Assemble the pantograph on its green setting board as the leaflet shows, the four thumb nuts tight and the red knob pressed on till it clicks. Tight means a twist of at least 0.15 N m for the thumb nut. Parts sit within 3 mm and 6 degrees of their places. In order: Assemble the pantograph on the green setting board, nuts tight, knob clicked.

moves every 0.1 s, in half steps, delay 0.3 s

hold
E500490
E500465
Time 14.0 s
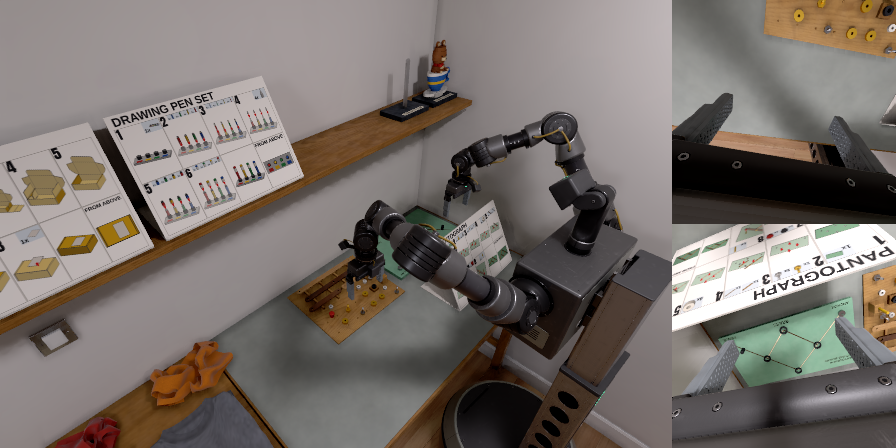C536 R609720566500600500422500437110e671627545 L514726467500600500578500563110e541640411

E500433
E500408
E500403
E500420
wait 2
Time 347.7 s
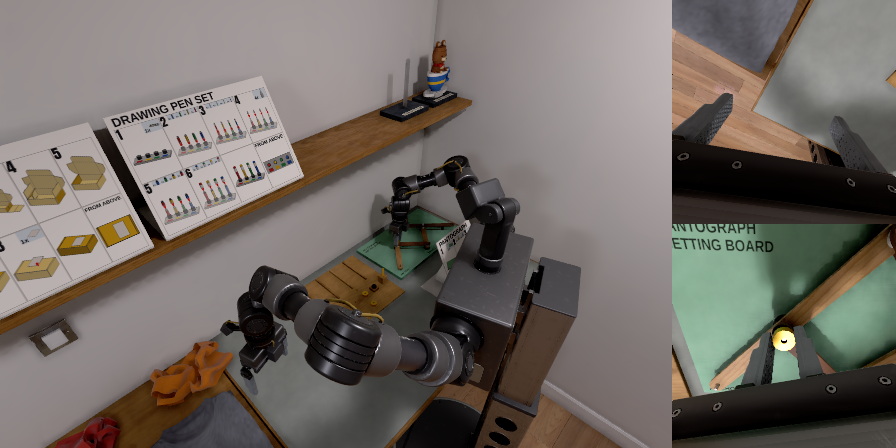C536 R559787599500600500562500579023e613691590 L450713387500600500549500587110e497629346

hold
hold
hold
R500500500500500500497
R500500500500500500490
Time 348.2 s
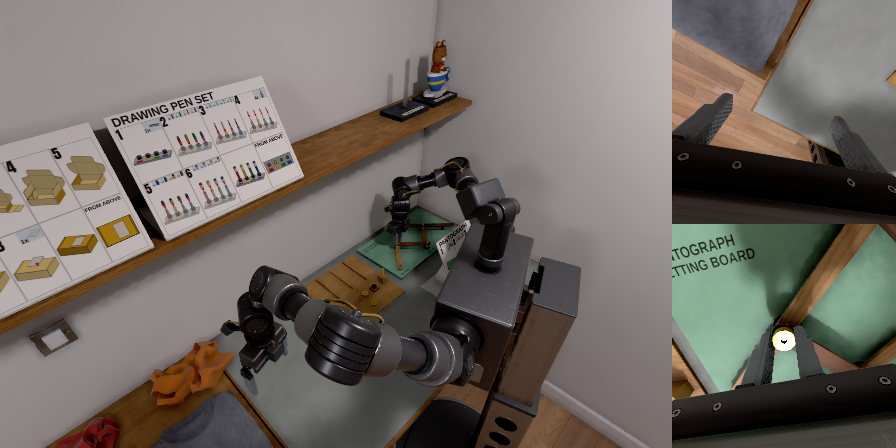C536 R559787599500600500569500572023e613692591 L450713387500600500549500587110e497629346

R500500500500500500490
R500500500500500500490
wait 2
R500500500500504500500
R500500500500508500500
R500500500500512500500
R500500500500514500500
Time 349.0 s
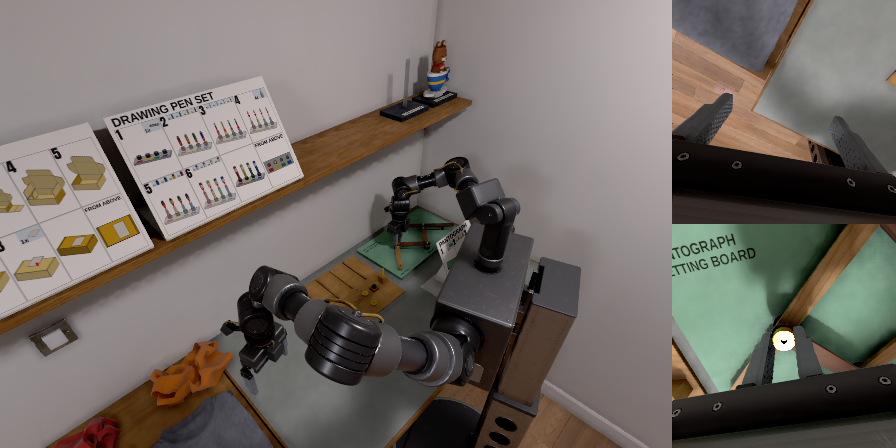C536 R559787599500600500570500572023e613692591 L450713387500600500549500587110e497629346

R500500500500512500500
hold
R500500500500506500500
hold
R500500500500506500500
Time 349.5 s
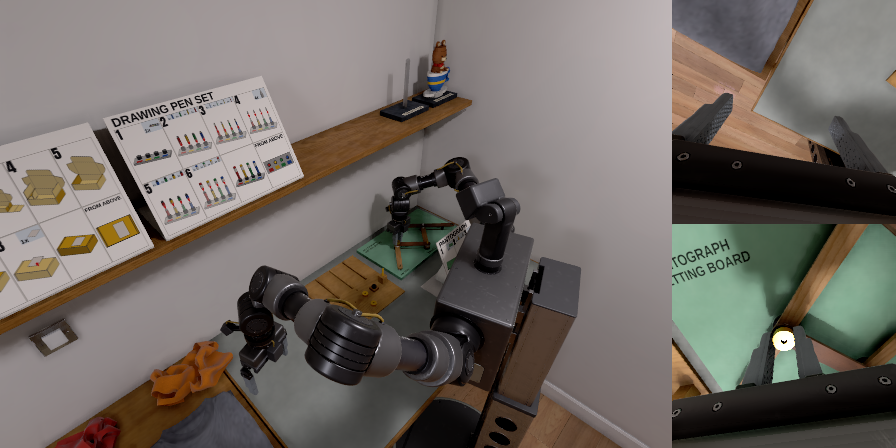C536 R559787599500600500575500566023e613692591 L450713387500600500549500587110e497629346

hold
R500500500500506500500
R500500500500506500500
R500500500500506500500
R500500500500506500500
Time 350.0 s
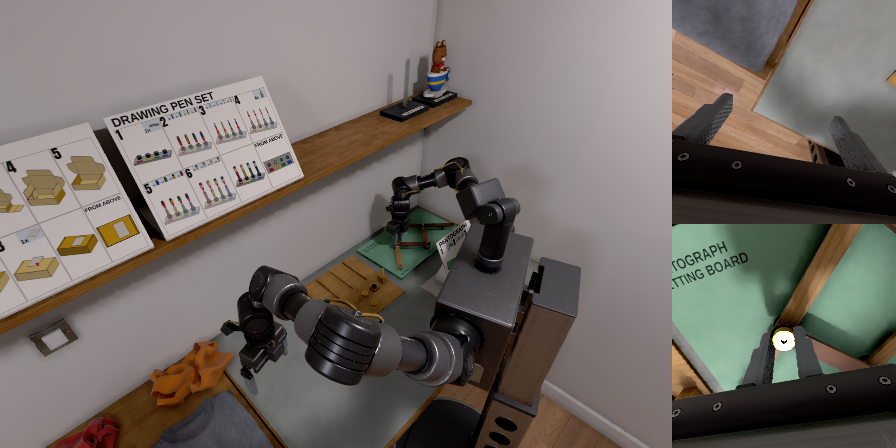C536 R559787599500600500577500564023e613692591 L450713387500600500549500587110e497629346

hold
R500500500500506500500
hold
R500500500500506500500
R500500500500506500500
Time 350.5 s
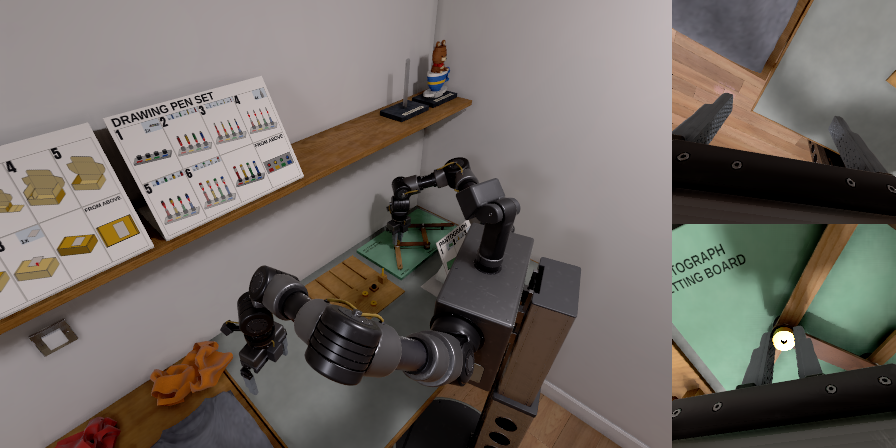C536 R559787599500600500579500561023e613692591 L450713387500600500549500587110e497629346

R500500500500506500500
R500500500500506500500
R500500500500506500500
R500500500500506500500
hold
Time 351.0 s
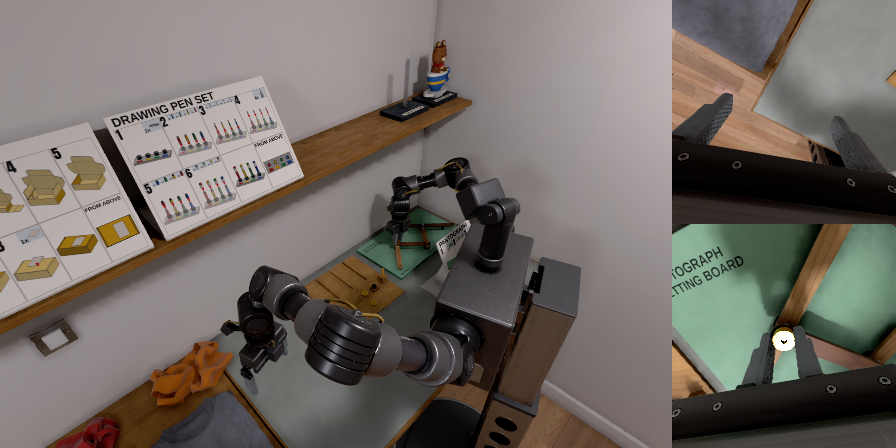C536 R559787599500600500581500558023e613692591 L450713387500600500549500587110e497629346

R500500500500506500500
R500500500500506500500
R500500500500506500500
R500500500500506500500
R500500500500506500500
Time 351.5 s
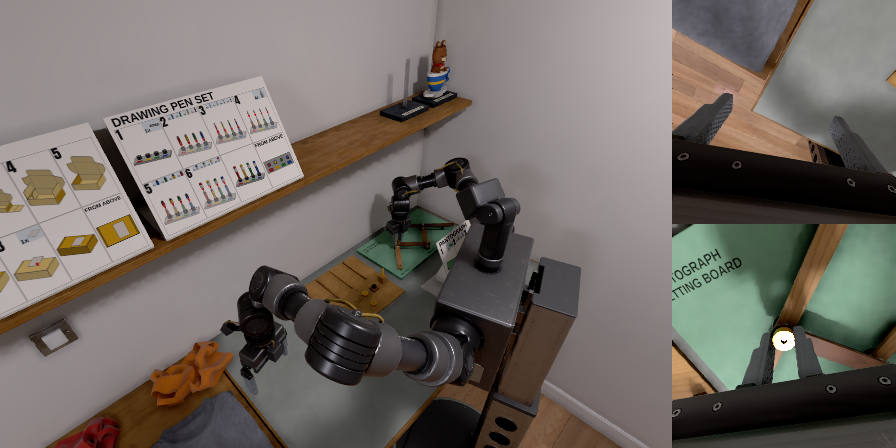C536 R559787599500600500583500556023e613692591 L450713387500600500549500587110e497629346

R500500500500506500500
R500500500500506500500
R500500500500506500500
R500500500500498500500
hold
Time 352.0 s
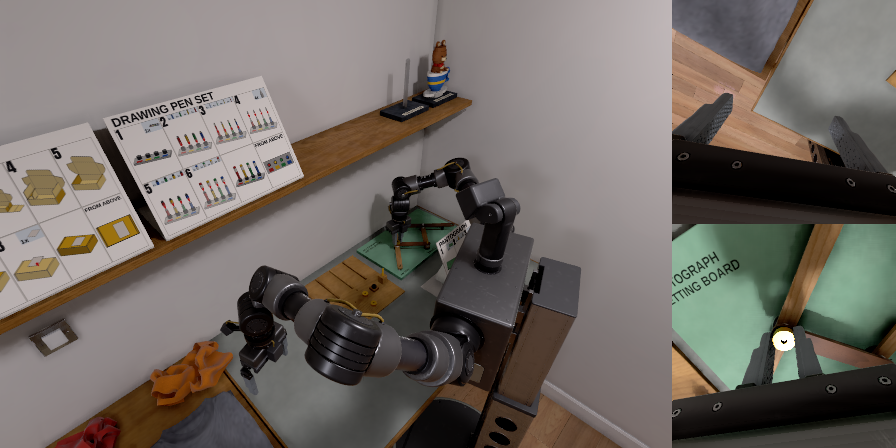C536 R559787599500600500585500553023e613692591 L450713387500600500549500587110e497629346

hold
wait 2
R500500500500500500515
R500500500500500500512
hold
hold
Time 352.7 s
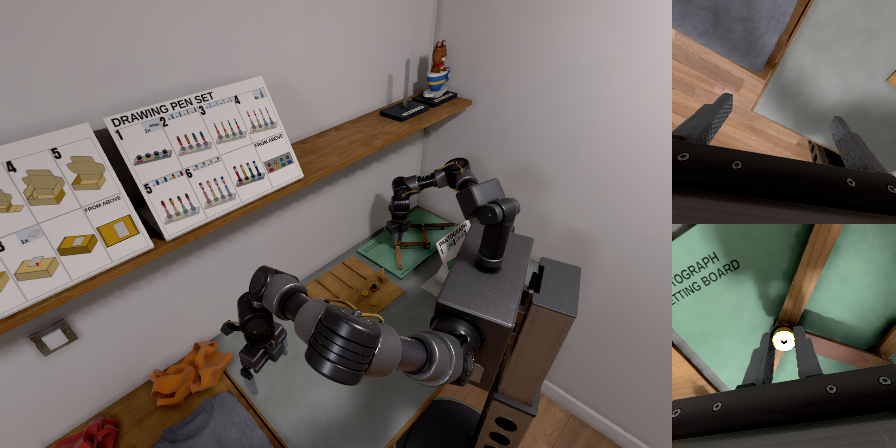C536 R559787599500600500584500554022e613693591 L450713387500600500549500587110e497629346

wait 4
R500494500
R500488500
R499478497
R497472492
R493464479
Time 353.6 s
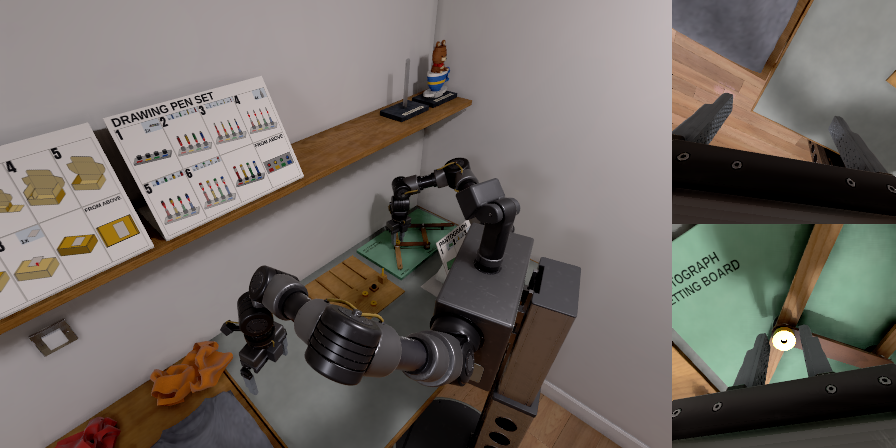C536 R559786599500600500584500554034e614692591 L450713387500600500549500587110e497629346

R489462463
R480466445e484470496
R474472431
R470480416500498500500
R467486405e454484493
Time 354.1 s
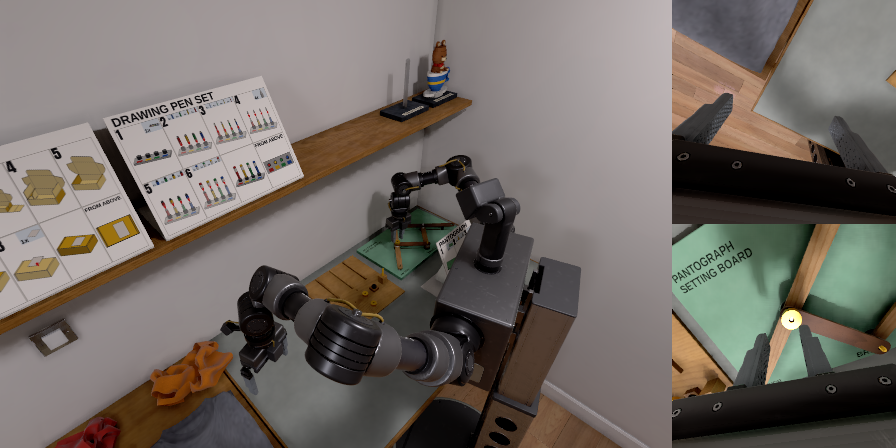C536 R557778592500600500584500553034e613688590 L450713387500600500549500587110e497630346

R463494399498496499500
R461496398498494499500
R460500397498494499500
R458502396500494500500e415488478
R458502396500494500500
